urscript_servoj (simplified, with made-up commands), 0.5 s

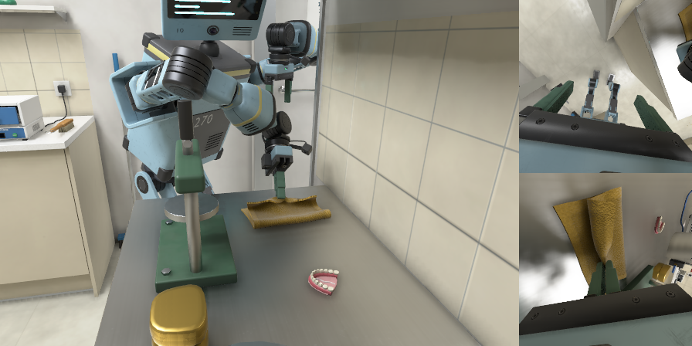R joints 135 25 -127 110 -112 88 38, 533 -232 44, 40 -53 -75, 59 -47 65, 4. L joints 137 23 -80 114 -65 98 -86, 359 50 237, 0 0 -100, 0 -100 0, 110. Torso joints 418. Camera 947 -975 436, -51 78 -36, 84 55 1
right: servoj([2.3556, 0.4368, -2.2132, 1.9174, -1.9549, 1.5347, 0.6622])
right: rq_move(246)
left: servoj([2.3856, 0.3992, -1.4021, 1.9852, -1.1284, 1.7069, -1.4953])
left: rq_move(0)
set_torso([0.418])

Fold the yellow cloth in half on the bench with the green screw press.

right: servoj([2.3377, 0.4374, -2.2283, 1.9295, -1.9902, 1.5260, 0.6762])
right: rq_move(255)
